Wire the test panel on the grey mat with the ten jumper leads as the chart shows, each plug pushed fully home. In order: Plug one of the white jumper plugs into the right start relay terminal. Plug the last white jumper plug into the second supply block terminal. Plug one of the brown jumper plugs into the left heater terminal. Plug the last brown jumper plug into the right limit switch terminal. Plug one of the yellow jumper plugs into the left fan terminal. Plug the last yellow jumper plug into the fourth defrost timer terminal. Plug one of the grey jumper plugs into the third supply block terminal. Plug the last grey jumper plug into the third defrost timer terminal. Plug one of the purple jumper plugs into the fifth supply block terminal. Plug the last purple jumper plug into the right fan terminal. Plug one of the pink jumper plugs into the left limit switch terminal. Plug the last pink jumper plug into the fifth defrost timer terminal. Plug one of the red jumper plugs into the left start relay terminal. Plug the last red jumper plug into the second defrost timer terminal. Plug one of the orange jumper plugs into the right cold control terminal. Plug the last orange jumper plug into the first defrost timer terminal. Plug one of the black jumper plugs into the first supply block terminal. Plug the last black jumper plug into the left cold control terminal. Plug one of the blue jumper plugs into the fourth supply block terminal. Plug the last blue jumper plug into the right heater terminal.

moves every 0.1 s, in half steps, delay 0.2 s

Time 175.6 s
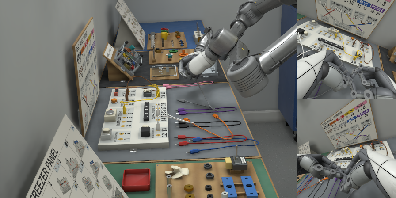C520 R535652739509550414400500490001t518538623i519561624m507549568r489546561e616609847 L536648735492567574583463542000t517461634i517439636m507452568r489453560e573616622

Rt499493500i499509500m500499504r500499503 Lt504464482
Rt499490499i499510500m500498507r500499506 Lt505464482
Rt499495500i499506500m500498508r500499506 Lt505464482
Rt500499500i500501500m500500507r500499506 Lt505464482
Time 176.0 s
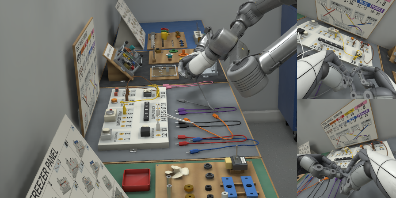C520 R535652739509550414400500490009t517533623i518568624m507548570r489545562e616609847 L536648735492567574583463542000t517461634i517439636m507452568r489453560e572616622

Rt500502500m500501505r500498505 Lt505464482
R502498501 Lt505464482
R502494507m500500502 L501496496t505464482
R501490520 L503494493t505464482
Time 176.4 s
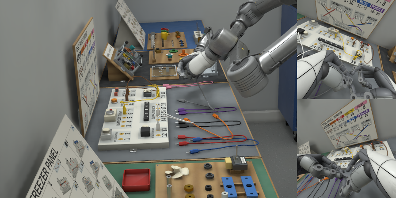C520 R535652739509550414400500490013t516530622i518571624m507547579r489543570e616609847 L536648735492567574583463542000t517461634i517439636m507452568r489453560e573616622

R498484538 L504488491t505464482
R496482550500502500500 L504480489t505464482
R495488541502510501500 L503474486t505464482
R495496524506518500500 L502474484t505464482
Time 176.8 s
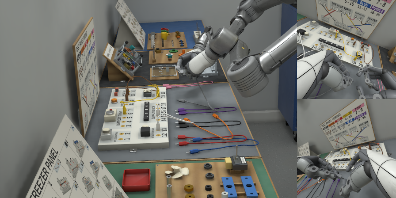C520 R535650745508550414400500491012t516531622i518571624m507547580r489543571e617605849 L536646734492567574583463542000t517461634i517439636m507452568r489453560e573616621

R498502506511532500500 L504476484t505464482
R497506497515542499500 L504478484t505464482
R494510493518548498500 L503482486t505464482e495484490
R490512488523546496500 L502486490t505464482
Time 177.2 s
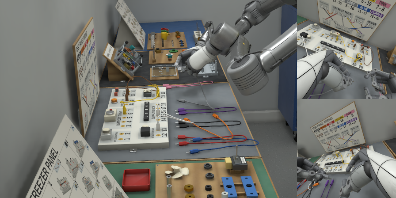C520 R533650751493555417400501508012t516531622i518571624m507547580r489543571e624609850 L537641731492567574583463542000t517461634i517439636m507452568r489453560e572613619

R483518483531538493500 Lt505464482
R476522478537524488500e427518457 Lt505464482
R477522476537496488500e411474481 Lt505464482
R478520479532470489500e416444500 Lt505464482
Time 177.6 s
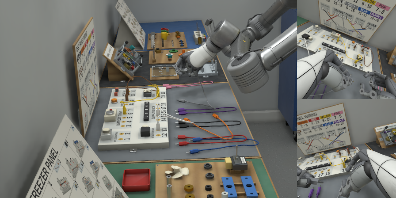C520 R529654749474570434407500537012t516531622i518571624m507547580r489543571e626625841 L537639729492567574583463542000t517461634i517439636m507452568r489453560e572611617

R482516487527456491500 Lt505464482
R486510491523452496500 Lt505464482
R488508491518450498500 Lt505464482
R491506490515448499500 L503498497t505464482
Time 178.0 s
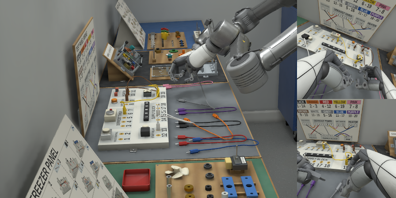C520 R524659746491585448401500516012t516531622i518571624m507547580r489543571e609616839 L536639729492567574583463542000t517461634i517439636m507452568r489453560e571611617

R490506492515448501500 Lt505464482
R491506490515448501500 Lt505464482
R493504491512448502500e439416487 Lt505464482
R495504492509448504500 Lt505464482
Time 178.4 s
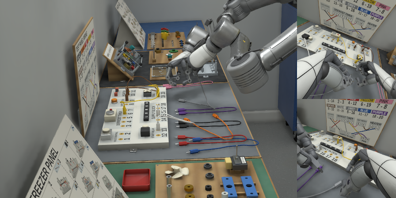C520 R523662745509591459403500478012t516531622i518571624m507547580r489543571e599602840 L537639729492567574583463542000t517461634i517439636m507452568r489453560e572611617

R494504493509448505500 Lt505464482
R497502492509448505500 Lt505464482
R496502494509448505500 Lt505464482
R493502495509450505500 Lt505464482
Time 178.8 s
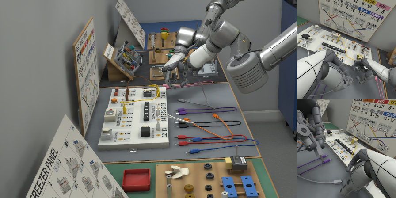C520 R522664744519594472418499442012t516531622i518571624m507547580r489543571e586585836 L537639729492567574583463542000t517461634i517439636m507452568r489453560e572611617

R495502492506452507500 Lt505464482
R501504487504454506500 Lt505464482
R502508490503466503500 Lt505464482
R501512492504480501500 Lt505464482
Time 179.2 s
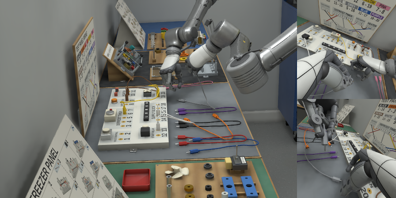C520 R520666743523596484445499417012t516531622i518571624m507547580r489543571e575572827 L536639729492567574583463542000t517461634i517439636m507452568r489453560e572611617

R501508496502490501500 Lt505464482
Lt505464482
Lt505464482
Lt505464482
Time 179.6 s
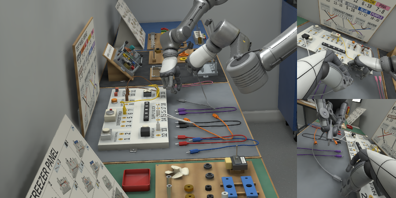C520 R520668742523597489457500410012t516531622i518571624m507547580r489543571e574577824 L537639729492567574583463542000t517461634i517439636m507452568r489453560e572611617

R503502497500502500500 Lt505464482
R511518494500506500500 Lt505464482
R519534490500508500500 Lt505464482
R516538491500508500500 Lt505464482
R511534494502506501500 Lt505464482
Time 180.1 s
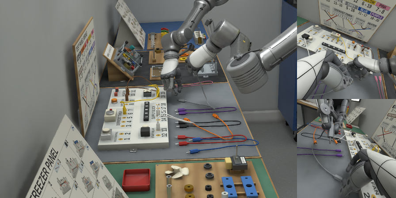C520 R521671741523597488454500411012t516531622i518571624m507547580r489543571e574578824 L537639729492567574583463542000t517461634i517439636m507452568r489453560e572611617

R506524496e495514490 Lt505464482
R505516498e497508492 Lt505464482
Lt505464482
R503500499 Lt505464482
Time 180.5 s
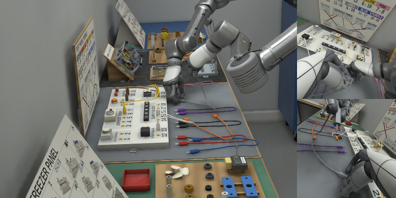C520 R523678740523597488451500413012t516531622i518571624m507547580r489543571e573581823 L537639729492567574583463542000t517461634i517439636m507452568r489453560e572611617

Lt505464482
Lt505464482
Rt500502500i500498500 Lt505464482
Rt501505500i500495500 Lt505464482
Lt505464482
Rt501505500i501495500 Lt505464482
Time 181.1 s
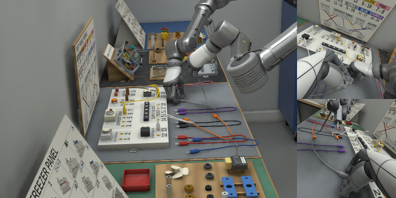C520 R523678740523597488452500413011t517532622i518570624m507547580r489543571e573581822 L537639729492567574583463542000t517461634i517439636m507452568r489453560e572611617

Rt501505500i501495500 Lt505464482
Rt501505500 Lt505464482
Rt500501500i500498500 Lt505464482
Rt500503499i500497499m500500499 Lt505464482
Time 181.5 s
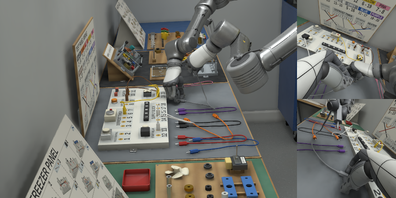C520 R523678740523597488451500413002t518538622i519564624m507547580r489543571e573581822 L537639729492567574583463542000t517461634i517439636m507452568r489453560e572611617

Rt500504498i500495498m500500497r500501498 Lt505464482
Rt501506498m500500497r500500497 Lt505464482
Rt500505498i501495498m500500497r500500497 Lt505464482
Rt500505499m500500497r500500497 Lt505464482
Rt500505499r500501498 Lt505464482
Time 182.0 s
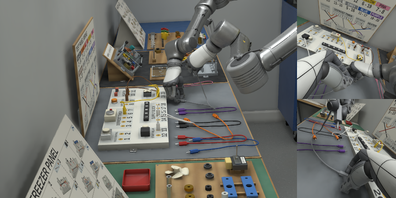C520 R523678740523597488451500413000t518539622i519564623m507547577r489543569e573581822 L537639729492567574583463542000t517461634i517439636m507452568r489453560e571611617

Rt500505499m500500498r500501498 Lt505464482
Lt505464482
Lt505464482
Lt505464482
R503498499t500504498 Lt505464482
R503492499t500504498m499500501r500500501 Lt505464482
R503484499t500504498r500500502 Lt505464482
R503478499t500504499m500500502 Lt505464482
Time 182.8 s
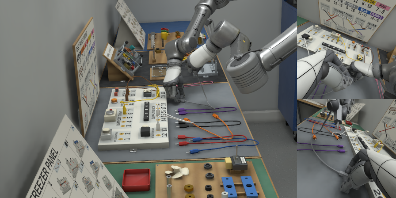C520 R523678741523597488451500413000t518539622i519564623m507547574r489544565e573581822 L537639729492567574583463542000t517461634i517439636m507452568r489453560e571611617

R503472497498504499500t500505499 L501494498t505464482
R503470497497512497500t500506498i501495498m500501499r500500499 L492482493494504500500t505464482
R503470499496518494500t500506498i501494498m500501498r500500498 L479472483484510496500t505464482
R503466499493526491500t500507498i501493497m500500497r500501497e502470507 L456474468474518494500t505464482
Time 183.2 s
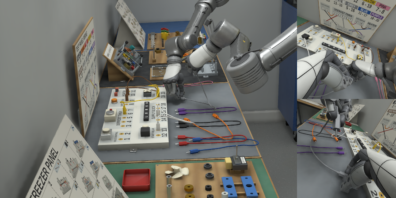C520 R523674741523597487450500413000t518540622i519562623m507547575r489544567e574579824 L536639729492567574583463542000t517461634i517439636m507452568r489453560e571611617

R503462497492532488500t500508497i501492496m500500497 L437480457465524495500t505464482
R501458496491536490500t500510496i501491496r500501498 L429490449460526499500t505464482
R507456494489538489500t501510496 L430502447458528503500t505464482e475424503
R512456490487538489500t501511496i502490496 L431512450459530506500t505464482e480438507
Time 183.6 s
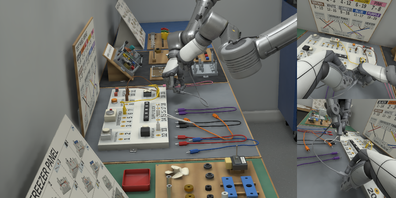C520 R523667740526594478435500424000t518540622i519562623m507547572r489545564e574571826 L528635723503579561587467538000t517461634i517439636m507452568r489453560e566596615

R514460486486538491500t501512496i502489495 L434520455460532508500t505464482e484454513
R512460485486538492500t501513495i503488494 L439530457463532514500t505464482e487470518
R512462485485538494500t501514494i503487493m500500501 L447540460464532516500t505464482
R514464480485538494500t501515494i502486493r500499501 L459548467468530518500t505464482
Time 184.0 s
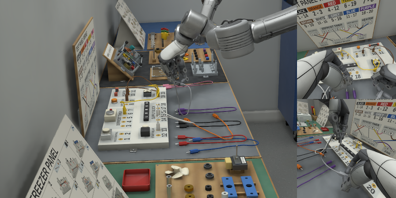C520 R524658738525590464417501445000t518540622i519561623m507548571r489546563e582574834 L512639711511594532595480525000t517461634i517439636m507452568r489453560e561583616

R516466476485538494500t501515493i501485492 L469550475472528517500t505464482
R517474472484536496500t501516493 L481550482480520514500t505464482
R514484473485532499500t501517492i501484491m500500499r500500499 L489548489488514510500t505464482
R513498477487526499500t502518492 L496544494495508507500t505464482
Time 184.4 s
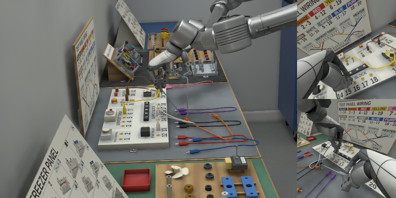C520 R526650734518585450406500467000t518541623i520561624m507548572r489545564e591589839 L503647704506599509599494508000t517461634i517439636m507452568r489453560e560581619

R510506485490520498500t502518491i498484490r500501499 L500534496t505464482
R505506491496512499500t502520490i495484490 L501518496t505464482
R504502495t503520490m500500499 Lt505464482
Rt503516493i502486493m500501498r500501498 Lt505464482
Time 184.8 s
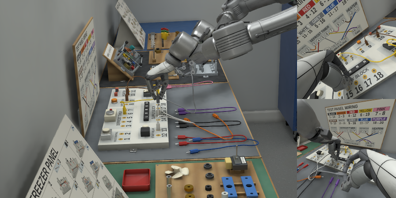C520 R528648729506579439401500490000t518541623i525560623m507548571r489545563e597603838 L500658701500600500600500499000t517461634i517439636m507452568r489453560e561587620

Rt502512495i500489495m500501497 Lt505464482
Ri499489494 L503498499t505464482
Lt505464482
Ri501489494r500500499 Lt505464482
